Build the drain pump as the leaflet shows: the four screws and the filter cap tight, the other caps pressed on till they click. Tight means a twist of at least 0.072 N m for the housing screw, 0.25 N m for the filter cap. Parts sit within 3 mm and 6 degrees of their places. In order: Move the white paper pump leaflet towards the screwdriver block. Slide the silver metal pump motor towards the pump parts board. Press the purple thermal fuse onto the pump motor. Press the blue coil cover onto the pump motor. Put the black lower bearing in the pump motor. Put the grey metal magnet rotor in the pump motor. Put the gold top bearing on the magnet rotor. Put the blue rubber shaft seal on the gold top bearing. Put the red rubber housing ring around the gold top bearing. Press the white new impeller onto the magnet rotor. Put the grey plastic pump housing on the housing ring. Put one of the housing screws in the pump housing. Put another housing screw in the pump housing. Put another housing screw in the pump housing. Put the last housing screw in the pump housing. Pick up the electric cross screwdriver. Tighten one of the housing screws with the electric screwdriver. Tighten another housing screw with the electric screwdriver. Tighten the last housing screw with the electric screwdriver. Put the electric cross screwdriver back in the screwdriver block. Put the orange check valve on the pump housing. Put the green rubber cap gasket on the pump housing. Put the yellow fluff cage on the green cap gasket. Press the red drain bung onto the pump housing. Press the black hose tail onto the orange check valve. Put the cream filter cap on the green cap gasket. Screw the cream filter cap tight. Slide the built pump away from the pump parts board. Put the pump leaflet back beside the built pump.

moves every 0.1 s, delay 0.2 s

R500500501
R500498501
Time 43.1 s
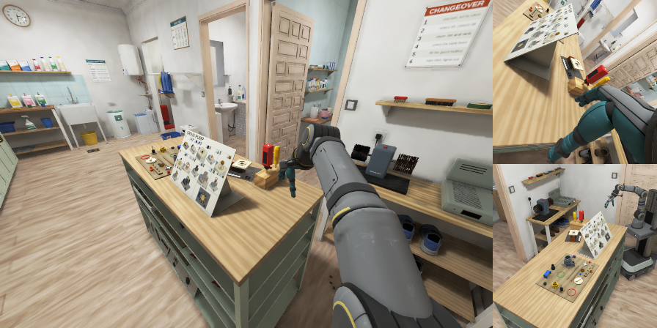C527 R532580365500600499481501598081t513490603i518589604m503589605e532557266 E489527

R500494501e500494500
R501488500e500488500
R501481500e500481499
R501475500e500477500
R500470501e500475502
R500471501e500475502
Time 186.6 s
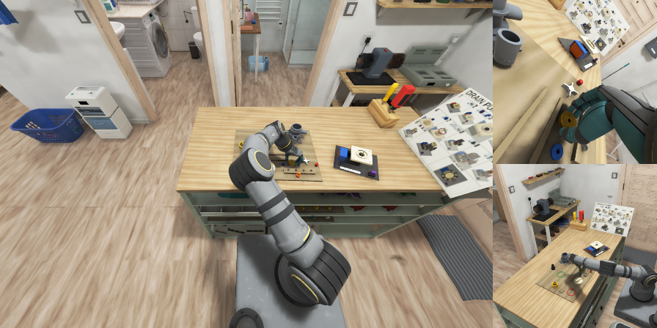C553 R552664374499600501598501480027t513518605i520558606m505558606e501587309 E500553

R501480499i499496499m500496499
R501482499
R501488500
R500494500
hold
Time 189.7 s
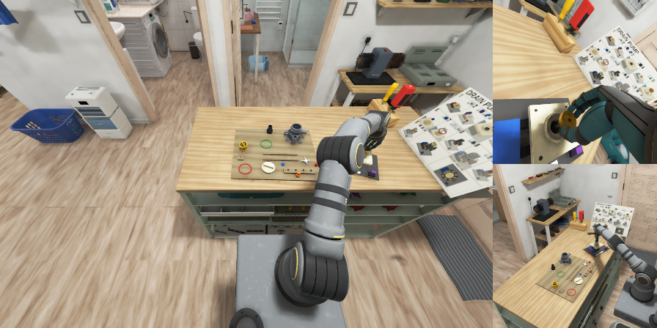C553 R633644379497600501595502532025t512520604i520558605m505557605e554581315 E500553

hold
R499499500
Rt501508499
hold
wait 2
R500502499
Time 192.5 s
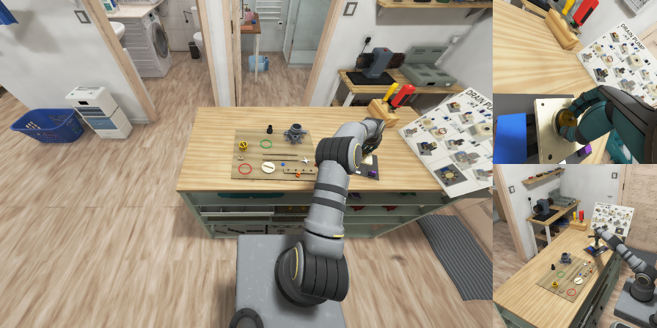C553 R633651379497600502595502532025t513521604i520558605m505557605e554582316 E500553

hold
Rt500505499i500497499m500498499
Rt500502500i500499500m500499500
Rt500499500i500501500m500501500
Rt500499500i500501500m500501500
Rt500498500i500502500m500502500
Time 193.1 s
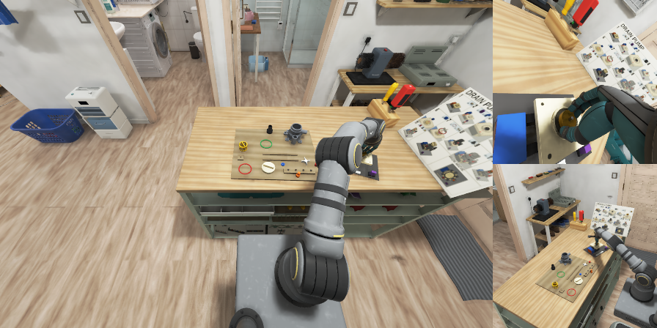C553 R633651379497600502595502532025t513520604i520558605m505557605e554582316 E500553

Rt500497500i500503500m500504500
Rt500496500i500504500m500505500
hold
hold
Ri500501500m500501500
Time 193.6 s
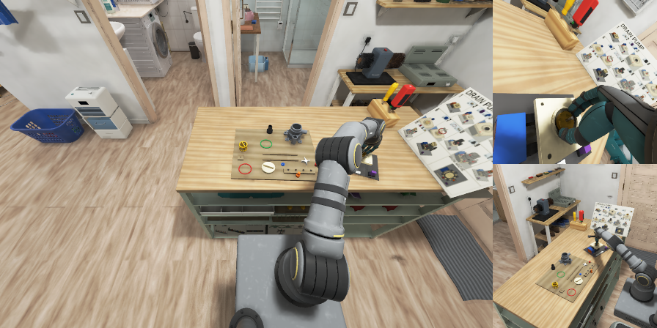C553 R633651379497600502595502532033t513517604i520562605m505562605e554582316 E500553

R500499500
R500494500
R500488499
R499481499
R499479499
R499484500
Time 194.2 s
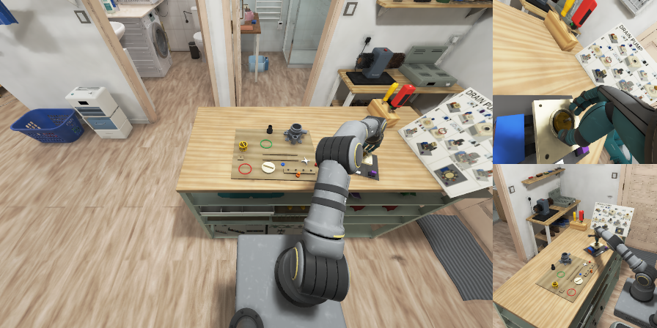C553 R633649379497600502595502532036t513515604i520564605m505564605e554581316 E500553

R500492500
hold
hold
hold
hold
Rt500497501i500504501m500497499
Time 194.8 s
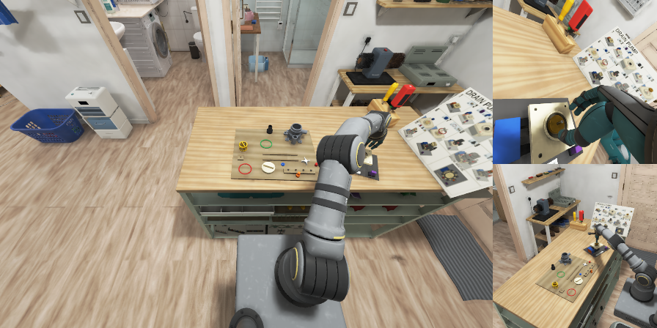C553 R632644378497600502595502532036t513515604i520564605m505564605e553579315 E500553

Rt500489502i498512502m499484489
Rt500481500i496520500m499477476
Rt500479498i494517498m500478465
Ri495512497m501489471
Rt500492498m501498485
Rm501499494
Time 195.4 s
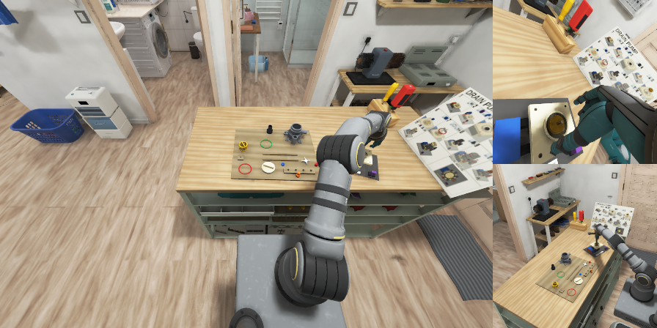C553 R632644378497600502595502532054t513494605i515584605m504538574e553579315 E500553

Rm500499497
hold
hold
R491495500t500508501i499492500
R480491499t500512497i499486492
R464492498t500514491i500485488
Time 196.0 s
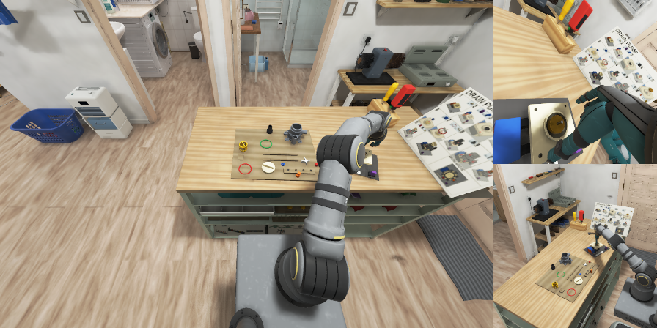C553 R632644378497600502595502532060t513490603i513588604m505536563e553579315 E500553

R451497496t500513487i501489488
R442504495t500510490i501490494
R439508494499500500500t501511494i501490498
R439511495t501510498i500495500
R440511496t500505499i500496500e455496491
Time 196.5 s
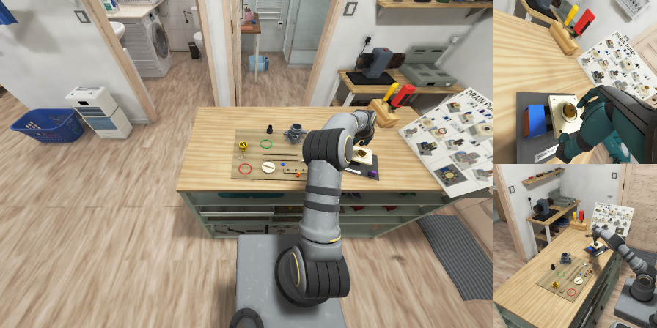C553 R616642377498600503595502532030t513509593i513567592m505536563e541572312 E500553

R439511497t500502500e456499490
R438511497499501500500e457501488
R437512496t500501500
R438512495t500499499i500498499
R439511494499500500500t500503499i501495499m500500498
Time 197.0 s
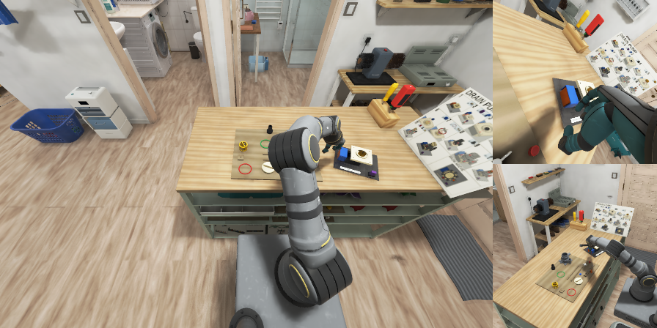C553 R592646376498600502595502532018t514518591i514560592m505536563e521569307 E500553

R440511494t500501500i500501500m500501500
R443512495i500502501
R448512496499500500500m500500501
R454514497
R460515497
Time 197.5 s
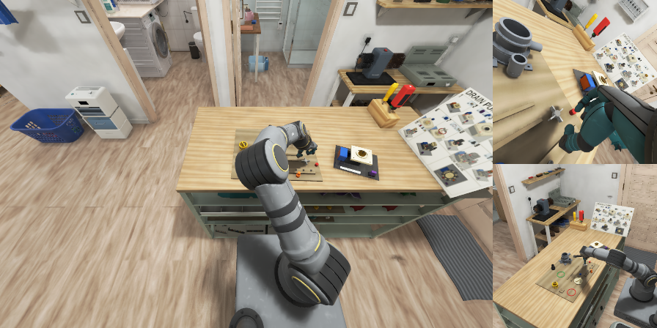C553 R562652373498600501595501532016t514519590i514559591m505537562e505571299 E500553

R469517498
R478517498
R488512499
hold
hold
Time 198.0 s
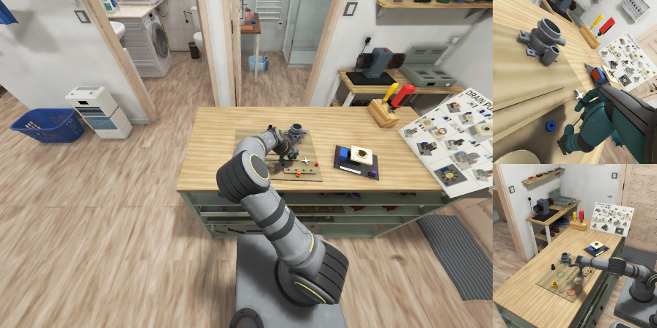C553 R545659371499600500595501532017t514519590i514560592m505536563e497576296 E500553

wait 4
R502500500
hold
hold
hold
R500503501500503500500
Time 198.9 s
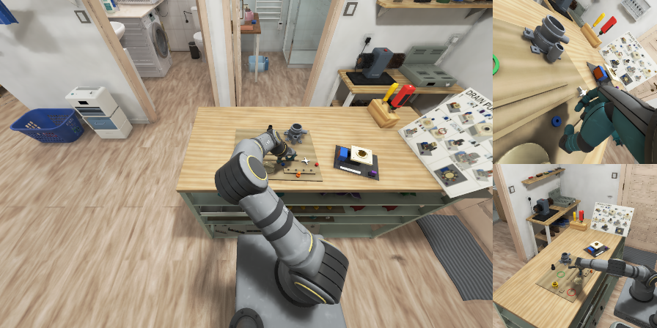C553 R543660371498600500595501532017t514519590i514560592m505536563e496576296 E500553

R500508502500507500500
R499513503500510500500
R499515504500512500500
R499515503500511500500
R500513502500508500500
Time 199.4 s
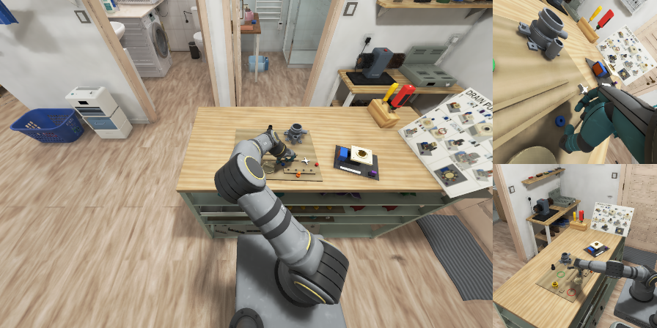C553 R543663372498600501597501524017t514519590i514560592m505536563e495579298 E500553

R501512500500505500500
R501511500
R501508500
hold
hold
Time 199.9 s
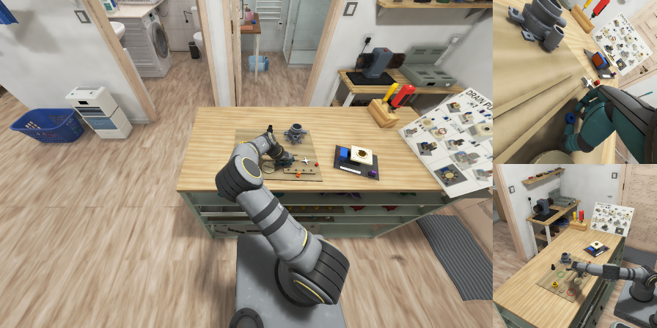C553 R543669372499600501599501514017t514519590i514560592m505536563e494585301 E500553

hold
R500501501
R499501501
Ri499500500
R499501501i499500500
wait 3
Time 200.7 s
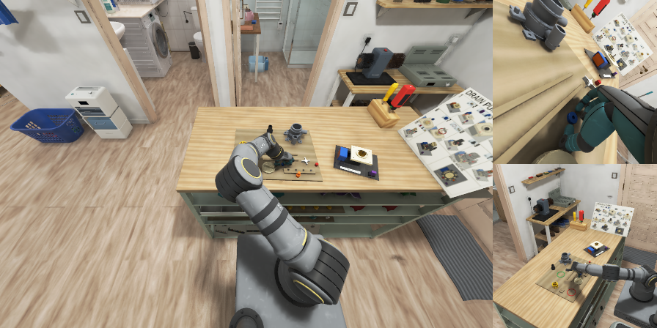C553 R542670373499600501599501514017t514519590i514560591m505536563e494586301 E500553

Rt501505500i501495500
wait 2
Ri500496501
Ri500496501
Rt500502500i500496500
Rt500503500i500495500
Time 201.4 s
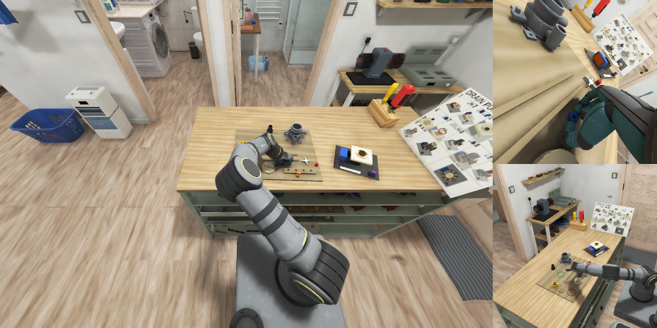C553 R542670373499600501599501514009t514524590i515555591m505536563e494586301 E500553

Rt500499500i500499500
Rt500501499i500498499m500500498
Rt500502498i500497498m500500497
R501499500t501504499
R501497500m500500497
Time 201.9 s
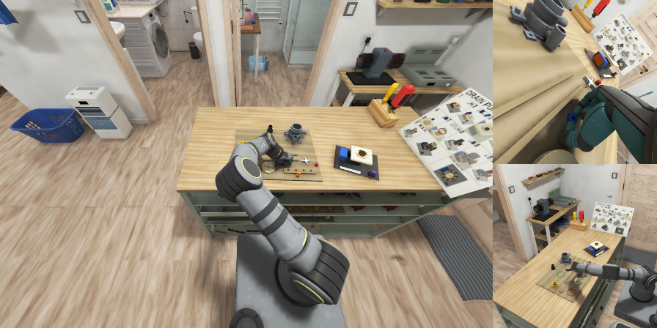C553 R542670373499600501599501514007t514524591i515552591m505536562e494586301 E500553

R501494500
R501490501t500503499i500497500m500500497
R501486501
R501482501
R500480501t501504499i501496499m500500498
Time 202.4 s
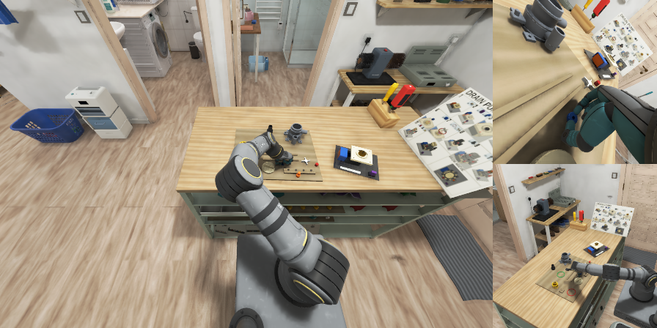C553 R542669373499600501599501514006t515525590i515551591m505536558e494585301 E500553

R500481500
R500485500
hold
hold
hold
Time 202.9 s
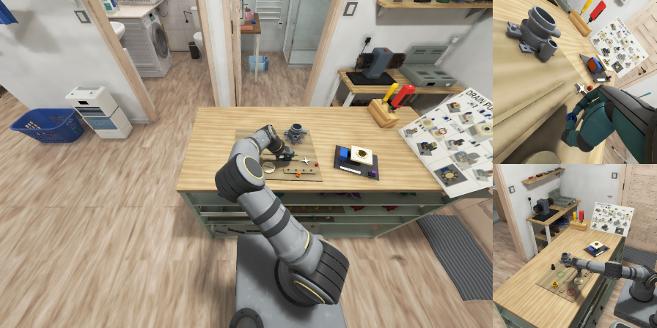C553 R542660373499600501599501514006t515525591i515551592m505536555e495581299 E500553

hold
R509493500
R519486501500499500500
R535482502500496500500
R548483503500492500500
R556486503500487500500
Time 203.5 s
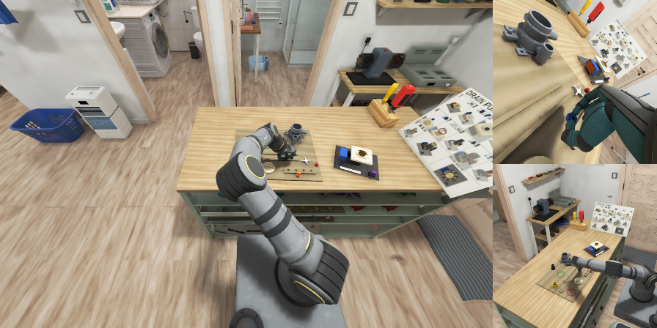C553 R545658373499600501599501514006t515525591i515551592m505536555e497579299 E500553

R559490503500483500500
R561492503500483500500
R563493503500484500500
R565493504500485500500
R566493504501485500500
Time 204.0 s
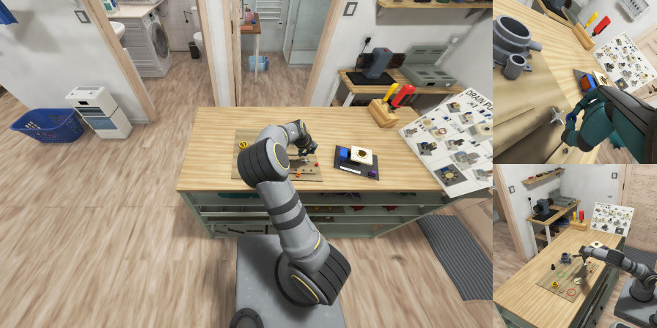C553 R568652375499600500594501533006t515525591i515550592m505536555e509571303 E500553

R566493505501485500500
R566494505501486500500
R566494504501485500500
R565494504501484500500
R560493503501482500500
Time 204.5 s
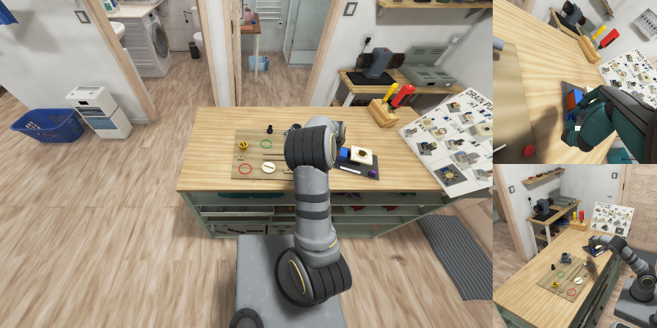C553 R597649377498600499584502554006t515525591i515550592m505536555e533566307 E500553

R554495502501482500500
R548497502501486500500
R544499502501492501500
R536503502
R527506501
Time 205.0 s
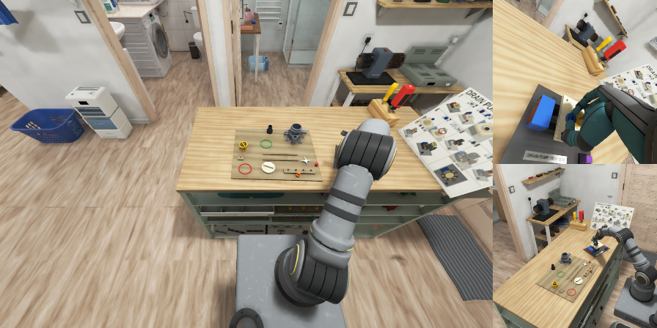C553 R623647378499600499568501573006t515525591i515550592m505536555e559568304 E500553

R515506501500499500500
hold
hold
R500500500501500500500
hold
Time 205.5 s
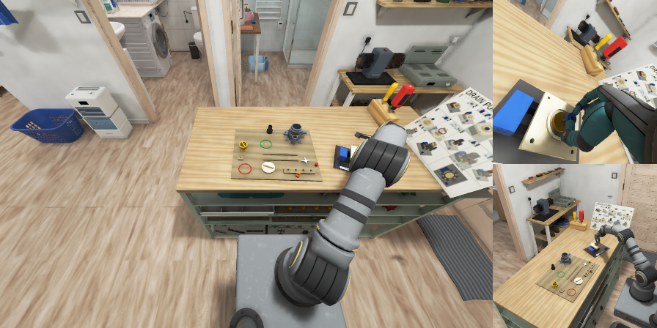C553 R634649379498600499566502576006t515525591i515550592m505536555e568574305 E500553

hold
R499501501
R498502501
R498503502500500499500
R499503501
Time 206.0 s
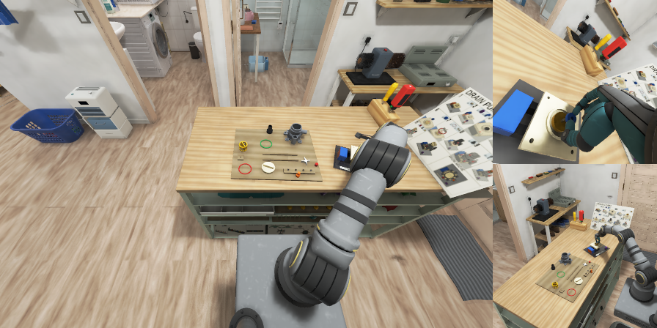C553 R634649379498600500566501575006t515525591i515550592m505536555e568574304 E500553

R500503501
R500503500
hold
hold
hold
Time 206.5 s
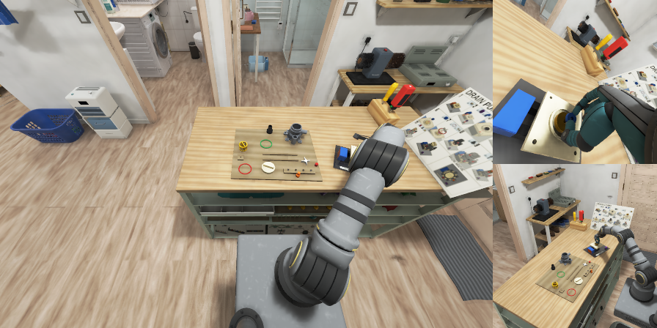C553 R634650379499600500566501576006t515525591i515550592m505536555e568575305 E500553

hold
hold
hold
R499500500
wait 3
R500502500
R500505499
R500507500
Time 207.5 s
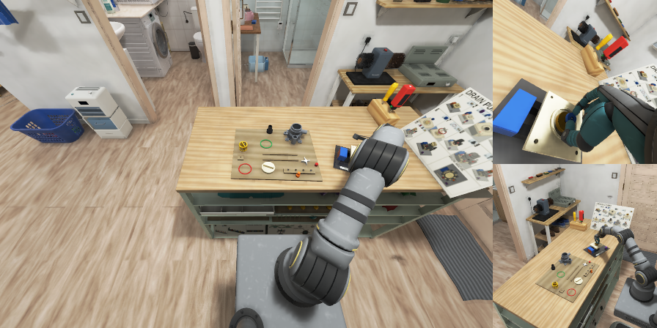C553 R633651379499600500566501576006t515525591i515550592m505536555e567575305 E500553

R499508500
hold
hold
hold
hold
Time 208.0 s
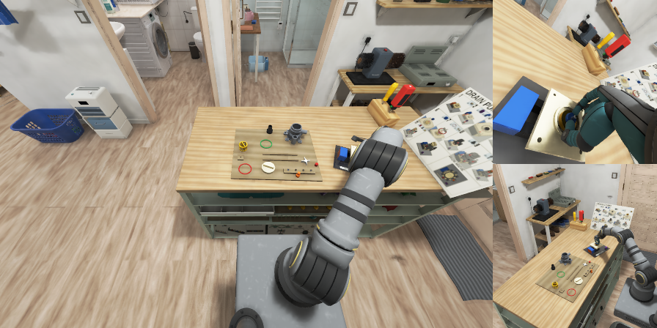C553 R633653379499600500566501575006t515525591i515550592m505536555e568575305 E500553

Rt501503499i500497499m500501499
Rt500501500i500499500m500501500
Rt500499500i500501500m500499500
Rt500498500i500502500m500499501
Rt500497501i500503500
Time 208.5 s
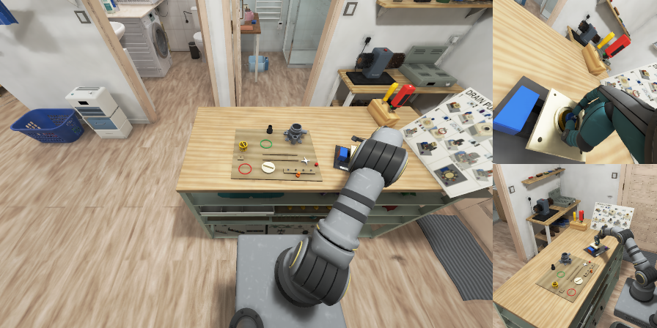C553 R633653379499600500566501575006t515525591i515550592m505537554e568575305 E500553

Rt500497500i500503500
R500500500t499495500i499506500m500500502
Rt499498499m500500504
Ri499503499m500500505
Rm500500504
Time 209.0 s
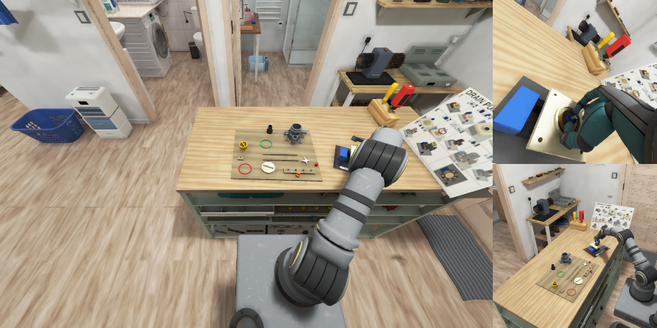C553 R633653379499600500566501576012t515522591i515555592m505536556e568575305 E500553

R500498500m500501503
R500493500
R500486500
R500480500m500500501
R500479500
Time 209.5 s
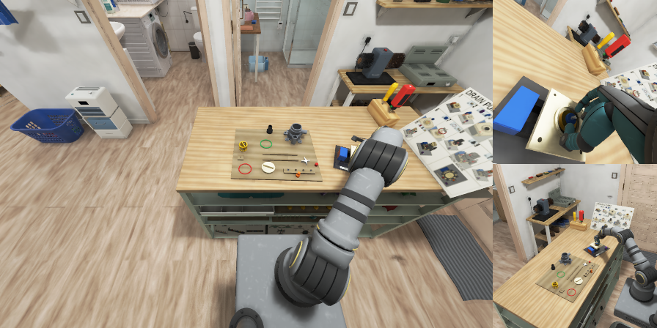C553 R633653379499600500566501575014t514521590i514558591m505537562e568575305 E500553

R499485500
hold
hold
hold
R486501499t501504500i501496500
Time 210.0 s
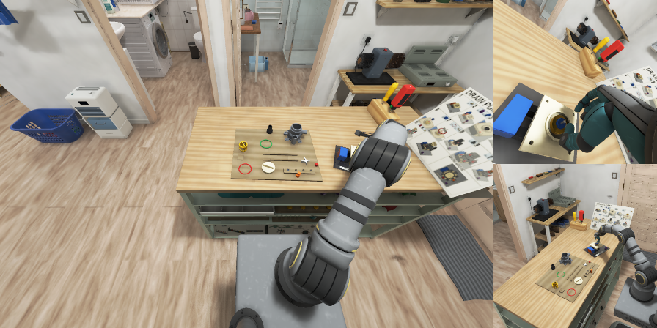C553 R633646379499600500566500575014t514521590i514558591m505537562e566573304 E500553

R470502498t500502499i500498499
R453503498t501507498i501493498m500500498
R443504498t500502500i500498500m499500500
R438504498t501503499i501495499m500500499
R436504498t500498501i500501501m500500501
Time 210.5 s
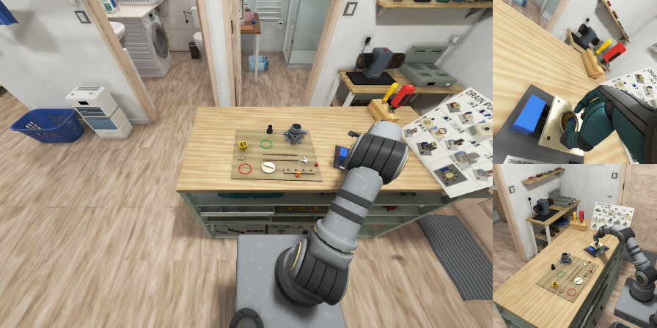C553 R627646379499600500566500576010t514523590i515556591m505537562e561568303 E500553

R436504497499501501500t500501500i500497500
R437504497t500499501i500502501
R438504497i500502501
R438503497
R437504497
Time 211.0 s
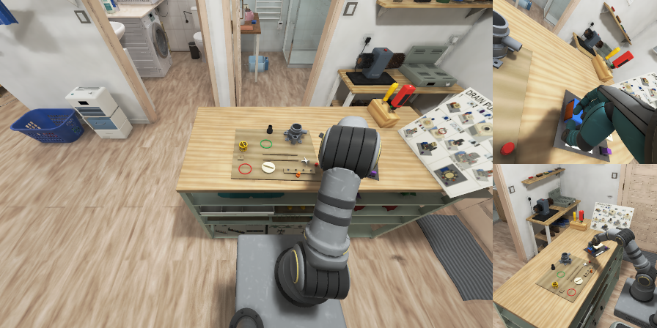C553 R596648377499600500566501575006t515526590i515552591m505536562e543561301 E500553

R437504497
R436505497
R435505496
R435505495e454508485
R436505495
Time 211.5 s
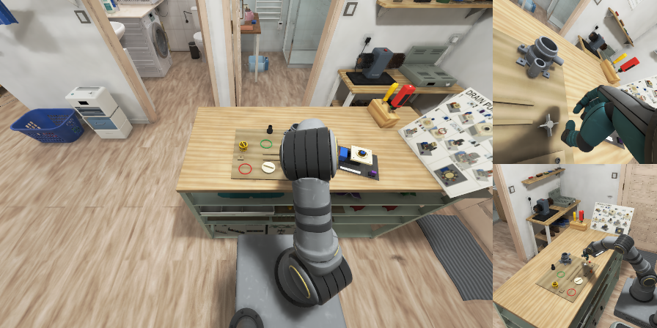C553 R568650376499600500566501575008t515525590i515554592m505537562e523559297 E500553

R436505496
R436505497
R435504497
R436504496
R439504497
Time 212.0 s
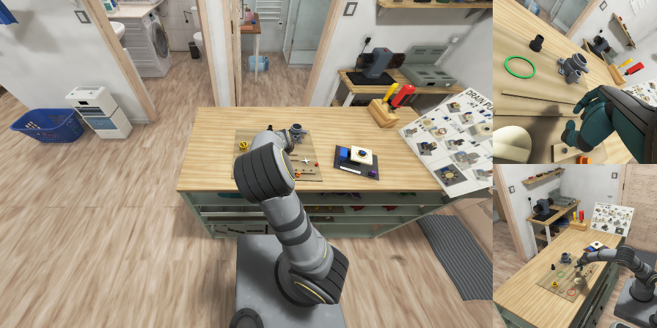C553 R542652374499600500566501575008t515525590i515554592m505537562e505564289 E500553

R443506497
R450508498
R457510498
R467513498
R477514499
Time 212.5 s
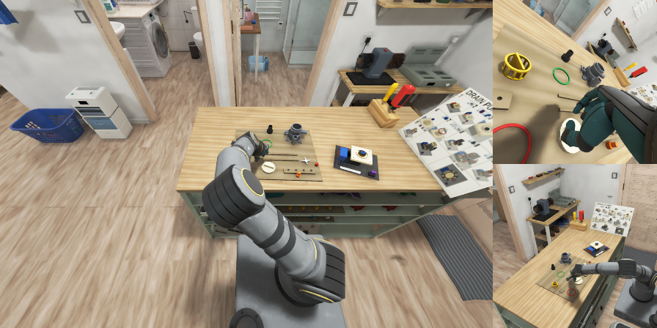C553 R513655372499600500566501575008t515525590i515554592m505537562e493570282 E500553

R487511499
hold
hold
hold
hold
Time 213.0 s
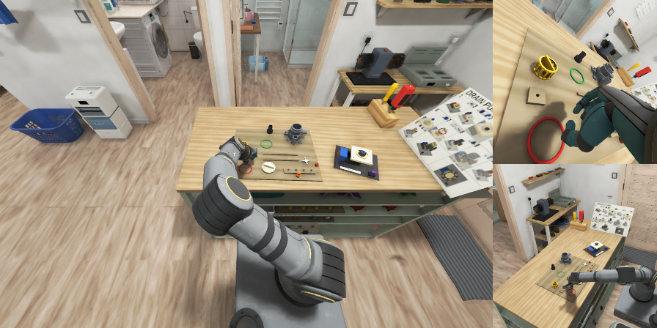C553 R503660371499600499566501575008t515525590i515554592m505537562e488575281 E500553

hold
R502499501
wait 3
R501508501500501500500
R500516501
R500520502
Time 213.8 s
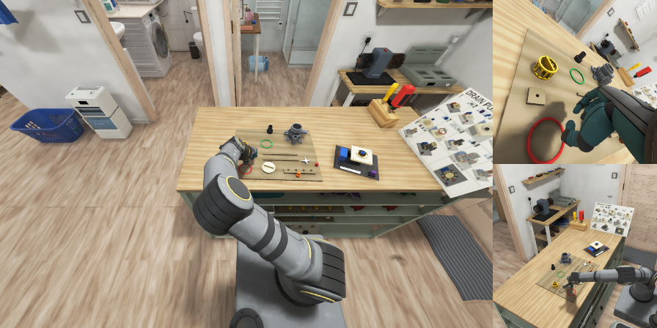C553 R503660371499600500566501575008t515525590i515554592m505537562e488575282 E500553

R500520501
R501517500
R501514500
R501508500
R501504500
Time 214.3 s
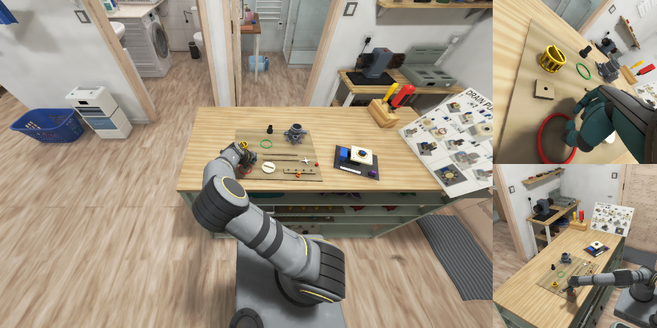C553 R502668372499600500567501574008t515525590i515554592m505537562e486580284 E500553

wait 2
Rt500502500i500497500
Rt500505500i500495500
Rt500504500i500495500
Ri500495500
Rt500502500i501495500
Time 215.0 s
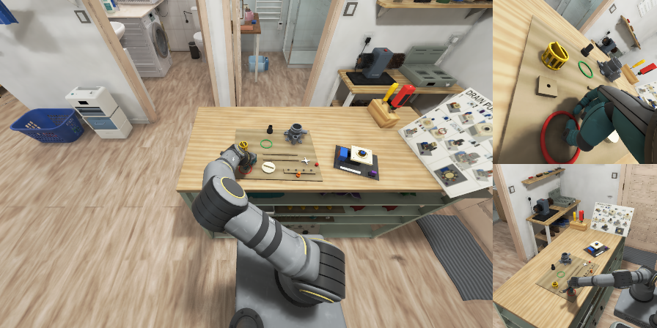C553 R502670372499600500567501574004t515527590i515552591m505537562e486581284 E500553

Ri501495500
Rt500503500i501495500
Rt500503500i500498500
Rt500501499i500499499
Rt500503498i500497498m500500498
